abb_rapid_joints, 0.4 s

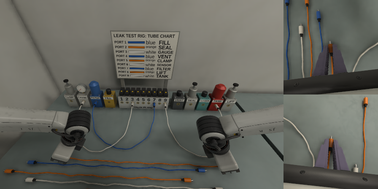R joints 100 42 -128 121 -104 92 -7, 352 -329 20, -2 -55 -84, -100 5 0, 12. L joints 92 43 -117 115 -110 98 -17, 388 322 18, 2 54 -84, 100 -5 0, 12. Torso joints 385. Base. Head 0 38. Camera 156 0 517, 79 0 -62, 0 -100 0
T_ROB_R: MoveAbsJ [100.4,42.0,-127.8,120.7,-104.3,92.4,-7.4], vmax, fine, tool0;
T_ROB_R: g_MoveTo 11.5;
T_ROB_L: MoveAbsJ [91.8,43.2,-116.6,115.5,-110.2,97.9,-17.1], vmax, fine, tool0;
T_ROB_L: g_MoveTo 11.6;
Set_torso [385.2];
Set_base [0.0,0.0,0.0];
Set_head [-0.1,38.1];

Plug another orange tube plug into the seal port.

T_ROB_R: MoveAbsJ [103.7,42.6,-125.8,122.1,-101.0,95.0,-9.1], vmax, fine, tool0;
T_ROB_R: g_MoveTo 0.3;
T_ROB_L: MoveAbsJ [94.7,44.0,-114.9,117.6,-107.8,100.4,-18.5], vmax, fine, tool0;
T_ROB_L: g_MoveTo 0.1;
Set_base [0.1,0.0,0.0];
Set_head [0.0,38.1];
